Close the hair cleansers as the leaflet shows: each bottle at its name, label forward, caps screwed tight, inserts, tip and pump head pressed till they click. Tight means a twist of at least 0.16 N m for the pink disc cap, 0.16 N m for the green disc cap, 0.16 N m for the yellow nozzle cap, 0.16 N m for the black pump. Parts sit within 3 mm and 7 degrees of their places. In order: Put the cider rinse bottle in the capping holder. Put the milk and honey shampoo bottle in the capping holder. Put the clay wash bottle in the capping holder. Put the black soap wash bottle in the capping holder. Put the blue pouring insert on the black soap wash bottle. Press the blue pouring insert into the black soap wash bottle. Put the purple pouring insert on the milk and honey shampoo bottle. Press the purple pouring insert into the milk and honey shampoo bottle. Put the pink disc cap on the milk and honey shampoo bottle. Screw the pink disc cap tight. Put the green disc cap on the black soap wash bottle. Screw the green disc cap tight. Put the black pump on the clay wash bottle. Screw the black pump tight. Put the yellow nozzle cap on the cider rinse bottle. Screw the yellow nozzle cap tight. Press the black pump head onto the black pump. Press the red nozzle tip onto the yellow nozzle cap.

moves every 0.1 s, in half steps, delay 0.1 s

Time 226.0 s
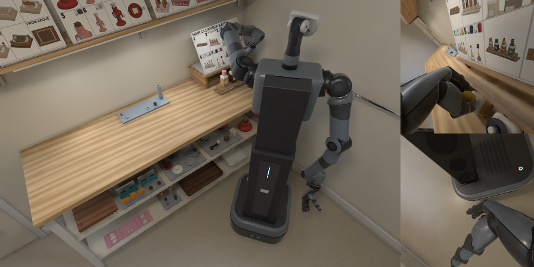C544 R652854433512546412457582537096t517487622i529606623m506607625r482607621e659725454 L561718650500600499599501516023t517473624i525434624m506433624r486457556e535637593

L500502500500602500500i500506499
L501502499500600500500
L501502499500600500500t501487497
L499502499501600499500
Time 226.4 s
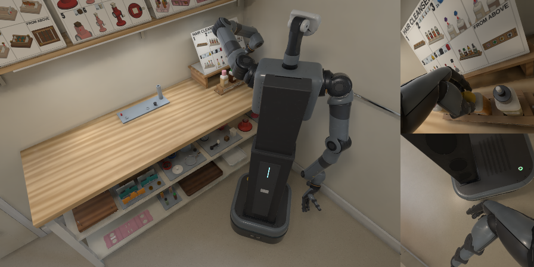C544 R652854433512546412457582537096t517487622i529606623m506607625r482607621e658724455 L562718650498600499583501444023t517473623i525434625m506433624r486457556e524627588

L499502499501600499500e424488454
L499502499500600500500
L499502499500598500500
L499502499499584499500t501489497
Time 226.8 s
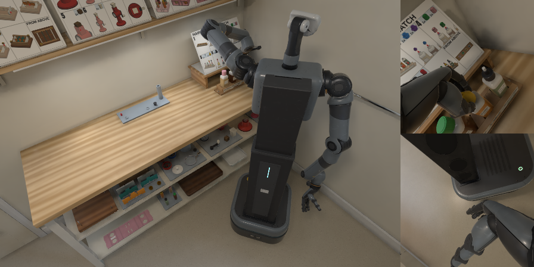C544 R652854433512546412457582537096t517487622i529606623m506607625r482607621e658724455 L562718649498600501522501402023t517473623i525434625m506433624r486457556e508625579

L497502500499566499500
L499502501501536499500
Lm500505498
Lt500490498i500505499
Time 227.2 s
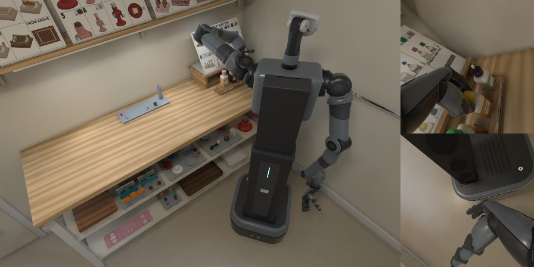C544 R652854433512546412457582537096t517487622i529606623m506607625r482607621e658724455 L562718649499600502482502402023t517474623i525434625m506434624r486457556e499628572

Lt500492499i500504499m500504499
Lt500494499i500503499m500503499
L499500501t500498500i500501500m500501500
Lt500500499i500499500m500499500
L500498500t500501500i500499500
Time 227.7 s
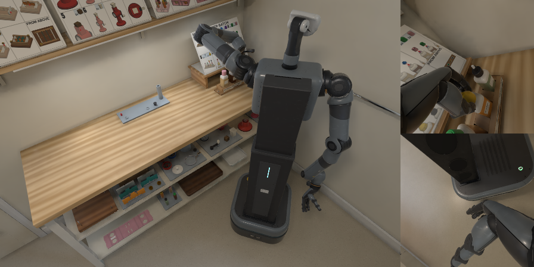C544 R652854433512546412457582537096t517487622i529606623m506607625r482607621e658724455 L562718649499600502483502402025t517475624i525433625m506433624r486457556e498628572

L500498500499494501500t500501500i500498500m500498500
L501498501497462500500t500502500i500497500m500497500
L501498501499428499500t500505500i501493500m500494500r500501502e535496530
L503498503501406501500t500506500i501491500m500494501r500501505
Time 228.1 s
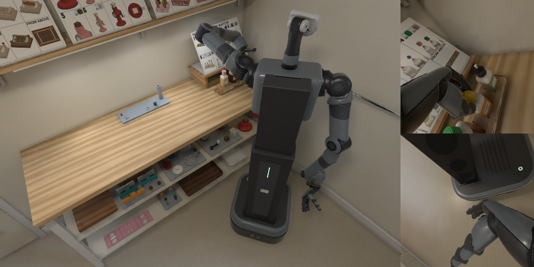C544 R652854433512546412457582537096t517487622i529606623m506607625r482607621e658724455 L562718649500600500501500400030t517477624i526430625m506430624r486457556e500627574

L501500501501396501500i501494500r500501505
L500500503501392501500i500498500m500497500r500501506
L500500503500390503500r500501505e587508549
L501500501499392501500m500499500r500501504
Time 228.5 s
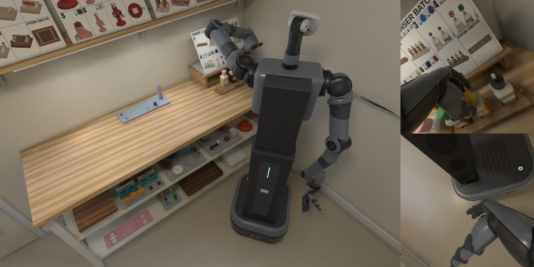C544 R652854433512546412457582537096t517487622i529606623m506607625r482607621e658724455 L562718650500600500570500429041t517482624i526423625m506425624r487459563e513627583

L501498501499392501500
L500500500499392501500r500500501e570534532
L500502500499392501500r500500501
L500500500500394500500
